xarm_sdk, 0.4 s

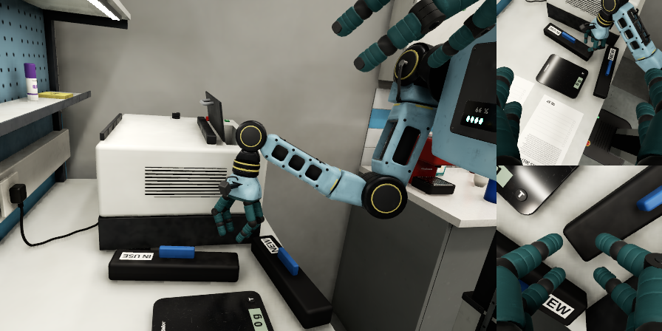R 435 -279 27, 10 12 -99, 74 -67 0, 28, tips 19 -22 131, 19 22 131, -19 22 131, -19 -22 131. L 380 68 418, 25 -69 -68, -90 -42 10, 112, tips 19 66 131, 19 -66 131, -19 -66 131, -19 66 131. Camera 589 339 379, -25 -92 -29, -97 23 9
right.set_servo_cartesian([435.4, -279.3, 26.9, -180.0, -8.9, 47.7])
right.set_gripper_position(212)
right.move_thumb(18.6, -22.0, 130.9)
right.move_index(18.6, 22.1, 130.6)
right.move_middle(-18.6, 21.9, 130.7)
right.move_ring(-18.6, -21.8, 130.9)
left.set_servo_cartesian([380.5, 67.7, 418.4, 171.4, -46.7, -58.7])
left.set_gripper_position(850)
left.move_thumb(18.6, 66.1, 131.0)
left.move_index(18.6, -66.2, 131.0)
left.move_middle(-18.6, -66.2, 131.0)
left.move_ring(-18.6, 66.2, 131.0)

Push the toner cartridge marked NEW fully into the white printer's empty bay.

right.set_servo_cartesian([386.9, -269.9, 27.4, -182.1, -12.9, 67.7])
right.set_gripper_position(214)
right.move_thumb(18.6, -22.1, 130.5)
right.move_index(18.6, 22.6, 130.6)
right.move_middle(-18.6, 22.0, 130.6)
right.move_ring(-18.6, -22.4, 131.0)
left.set_servo_cartesian([380.3, 67.8, 418.5, 171.6, -46.8, -58.7])
